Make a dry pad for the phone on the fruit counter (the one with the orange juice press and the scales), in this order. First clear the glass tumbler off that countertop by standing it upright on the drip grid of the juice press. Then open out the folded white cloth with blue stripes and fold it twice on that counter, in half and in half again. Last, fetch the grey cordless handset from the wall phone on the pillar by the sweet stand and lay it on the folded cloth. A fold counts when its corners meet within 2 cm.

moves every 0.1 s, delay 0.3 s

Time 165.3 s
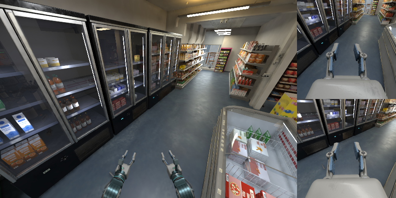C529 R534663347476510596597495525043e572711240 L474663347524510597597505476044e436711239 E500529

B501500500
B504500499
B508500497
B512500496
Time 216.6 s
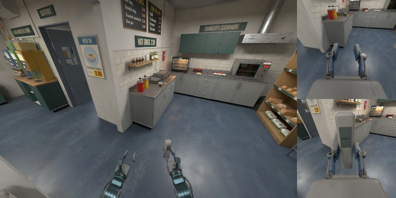C529 R535655349483500598598500517039e568711244 L473663348524510597597505476044e435711241 E500528

B570504537
B568504536
B564503535
B562503533
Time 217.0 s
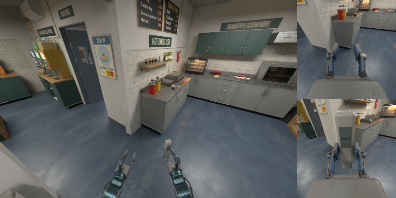C529 R535655349483500598598500517039e568711243 L473663347524510597597505476044e436711240 E500529

B558503531
B554502529
B550502527
B546502525
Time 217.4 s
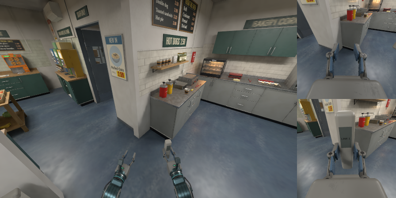C529 R535655349483500598598500517039e568711243 L473663347524510597597505476044e436711240 E500529

B541501522
B535501519
B529501516
B524501513
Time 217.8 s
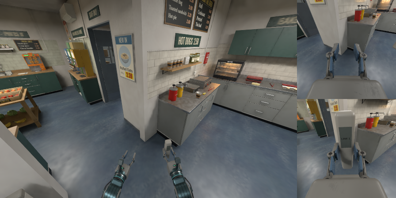C529 R536655349483500598598500517039e569711243 L474663347524510597597505476044e436711240 E500529

B518501509
B512500506
B506500503
B504500502
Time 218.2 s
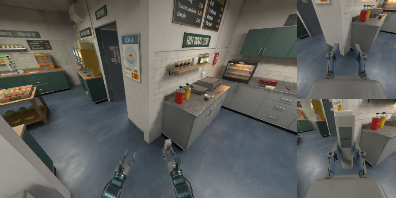C529 R536655349483500598598500517039e569711243 L474663347524510597597505476044e436711240 E500529

B506500503
B511500507
B518501510
B524501513
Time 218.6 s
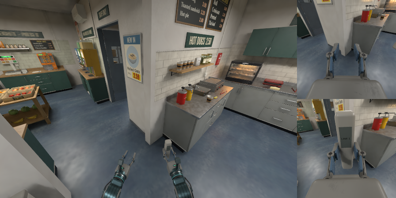C529 R536655349483500598598500517039e569711244 L474663347524510597597505476044e436711240 E500529

B530501516
B536501519
B541501522
B546502525
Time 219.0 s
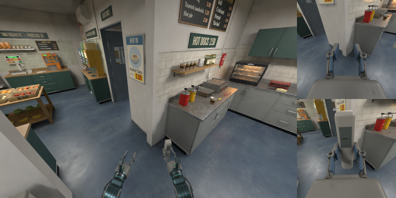C529 R536655350483500598598500517039e569711244 L474663348524510597597505476044e436711241 E500528

B551502528
B556502530
B559503532
B562503534
